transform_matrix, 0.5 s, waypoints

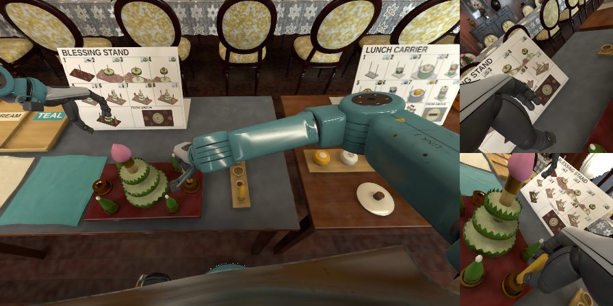R 409 74 121, -6 12 -99, 90 44 0, 8, tips 16 33 124, 21 58 126, 4 54 125. L 569 314 202, -8 -15 -99, -89 45 0, 53, tips 15 -13 124, 22 -81 125, 4 -81 125. Base. Head -8 55. Camera 121 -10 609, 57 -8 -82, -14 -99 0
right matrix: -0.436 0.898 -0.060 0.409 0.889 0.440 0.125 0.074 0.139 0.001 -0.990 0.121; gripper: 0.008; thumb: 0.016 0.033 0.124; index: 0.021 0.058 0.126; middle: 0.004 0.054 0.125
left matrix: -0.446 -0.892 -0.078 0.569 -0.879 0.452 -0.152 0.314 0.171 0.001 -0.985 0.202; gripper: 0.053; thumb: 0.015 -0.013 0.124; index: 0.022 -0.081 0.125; middle: 0.004 -0.081 0.125
base: 0.000 0.000 0.000
head: -0.139 0.961

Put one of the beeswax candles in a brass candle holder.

right matrix: -0.439 0.898 -0.039 0.410 0.891 0.441 0.113 0.074 0.119 0.015 -0.993 0.109; gripper: 0.000; thumb: 0.016 0.042 0.122; index: 0.021 0.052 0.124; middle: 0.004 0.051 0.124
left matrix: -0.444 -0.893 -0.080 0.570 -0.879 0.451 -0.153 0.314 0.172 0.002 -0.985 0.202
base: 0.001 0.000 0.001
